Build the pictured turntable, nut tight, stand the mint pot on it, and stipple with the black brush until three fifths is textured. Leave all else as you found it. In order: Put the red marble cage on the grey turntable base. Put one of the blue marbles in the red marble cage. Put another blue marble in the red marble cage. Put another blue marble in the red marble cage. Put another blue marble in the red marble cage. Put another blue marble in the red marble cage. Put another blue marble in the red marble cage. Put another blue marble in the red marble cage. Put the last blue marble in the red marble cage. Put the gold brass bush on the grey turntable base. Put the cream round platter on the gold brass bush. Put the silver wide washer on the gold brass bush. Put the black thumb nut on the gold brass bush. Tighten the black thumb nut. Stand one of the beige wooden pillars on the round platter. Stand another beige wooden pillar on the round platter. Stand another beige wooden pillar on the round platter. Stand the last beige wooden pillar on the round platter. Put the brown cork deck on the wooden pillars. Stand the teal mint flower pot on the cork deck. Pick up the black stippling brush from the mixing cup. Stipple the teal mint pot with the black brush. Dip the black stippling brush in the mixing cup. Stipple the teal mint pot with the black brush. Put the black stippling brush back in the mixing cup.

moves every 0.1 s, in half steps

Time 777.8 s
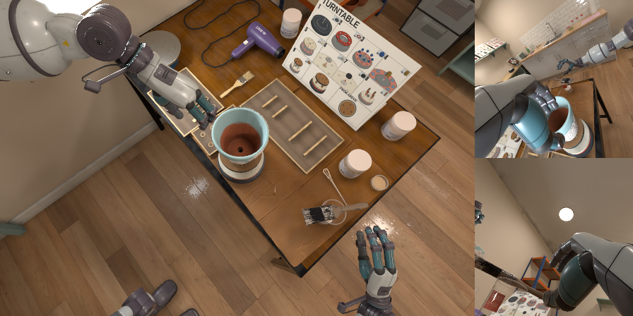C570 R586694264491510599507401510052t521522653i534594655m509594655e508690146 L464644334513599496407514534052t521478653i534406654m509406654e324593332

R475460451480510494500t500499500i500501500m500501500 L455490475500486502500t500501500i500499500m500499500
R475460451480510494500t501496500i500504500m500504500 L455496475498486500500t500505500i500495500m500495500
R475460451480510494500t501499500i500501500m500501500e479498396 L453496473500484500500t500502500i500499500m500499500
R475458451480510494500t500495500i500504500m500504500 L453496473500484500500t500505500i500496500m500496500
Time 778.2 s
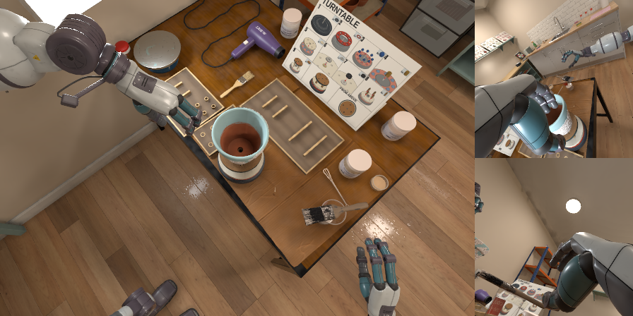C570 R582687254499525597505403525057t522520653i534597655m509597655e504692123 L455642329513599497404514524059t521482653i534402654m510402655e313592327

R475460453482510494500t500499500i500501500m500501500 L451494473500484500500t500501500i500499500m500499500
R477464457482508496500t500496500i500504500m500504500 L453492473498484500500t500504500i500496500m500496500
R479468462484508496500t500499500i500501500m500501500 L455492473498486500500t500501500i500499500m499499500
R483474470486506496500t500496500i500504500m500504500 L459494475500486500500t500504500i500496500m499496500
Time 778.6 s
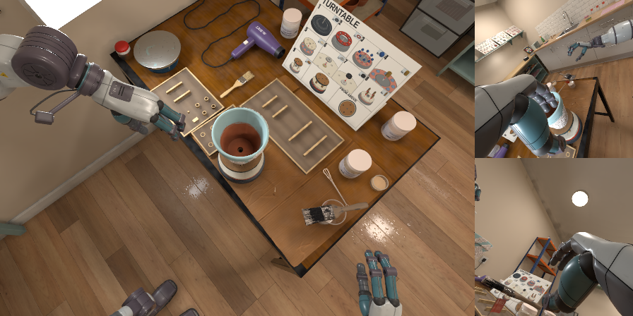C570 R578680245506537593504407537063t521517653i534600655m509600655e503686104 L446641323514599498402514514064t521484653i534400654m509399655e302592320

R487480476490504496500t500499500i500501500m500501500 L463496479500488502500t500501500i500499500m500499500
R492484484492502498500t500496500i500504500m500504500 L472496481500490502500t500504500i500496500m500496500
R494492490494502498500t500495500i500504500m500504500 L478498485500492500500t500501500i500499500m500499500
R498494496 L484500490500494500500t500503500i500497500m500497500
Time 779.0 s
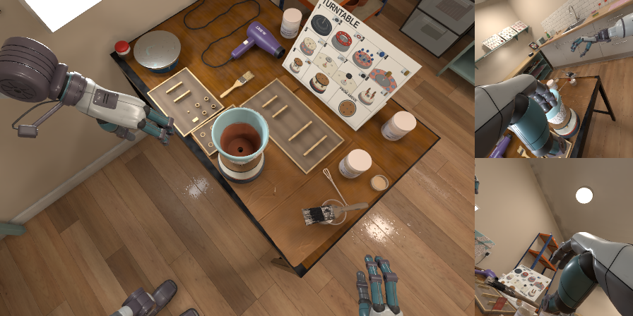C570 R576678242508542590504409542072t521512653i534604655m509604655e504681095 L440640320514599500401514507070t521487653i534397654m509397654e295592315

R500500498 L488500494
L494500498t500502500
L498500500
R500500500
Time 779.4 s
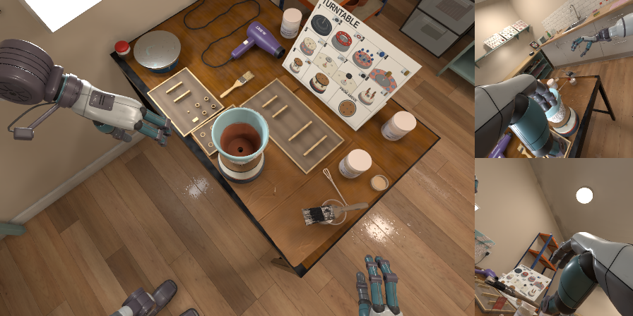C570 R576677242508542590503409542075t521511653i534605655m509605655e504681095 L439640319514599500401514506073t521489653i534395654m509395654e293592314

hold
hold
hold
hold
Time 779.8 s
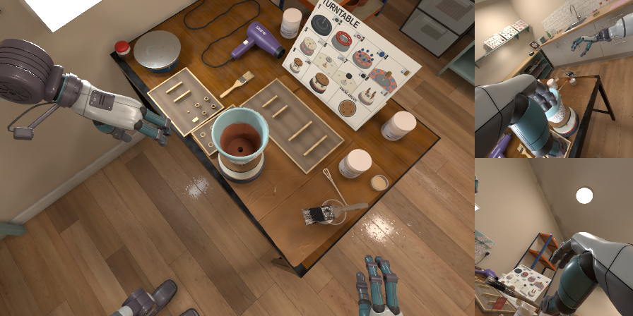C570 R576677242508542590503409542075t521511653i534605655m509605655e504681095 L439640319514599500401514506073t521489653i534395654m509395654e293592314

hold
hold
hold
hold
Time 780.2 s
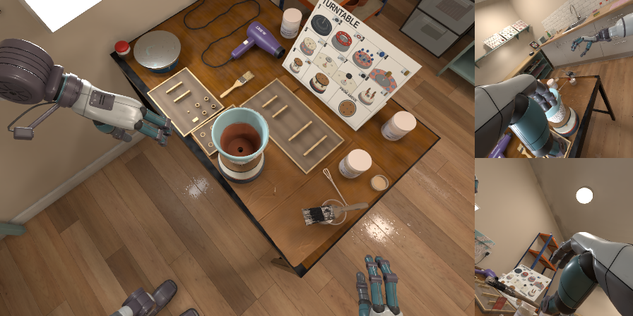C570 R576677242508542590503409542075t521511653i534605655m509605655e504681095 L439640319514599500401514506073t521489653i534395654m509395654e293592314

hold
hold
hold
hold
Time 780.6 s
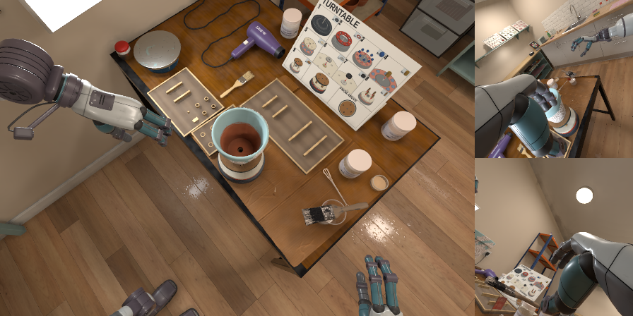C570 R576677242508542590503409542075t521511653i534605655m509605655e504681095 L439640319514599500401514506073t521489653i534395654m509395654e293592314

hold
hold
hold
hold
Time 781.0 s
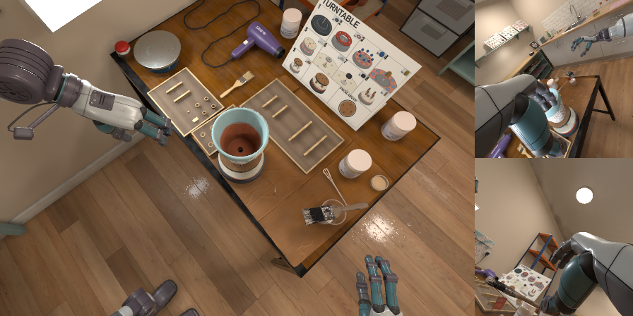C570 R576677242508542590503409542075t521511653i534605655m509605655e504681095 L439640319514599500401514506073t521489653i534395654m509395654e293592314

done
